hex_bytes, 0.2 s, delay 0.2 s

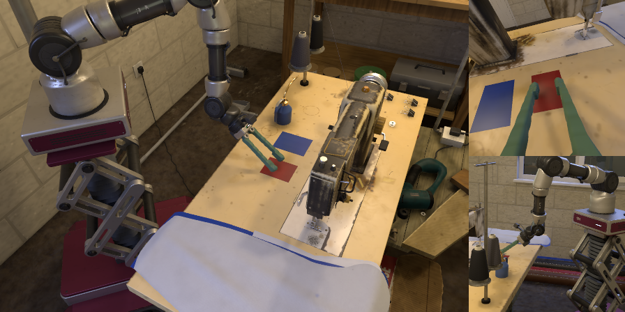R 88 826 815, 67 63 -39, -50 0 -87, 35. Camera 856, -4 70 72, 100 5 0

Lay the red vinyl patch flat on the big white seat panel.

7F2801810800800800A2B
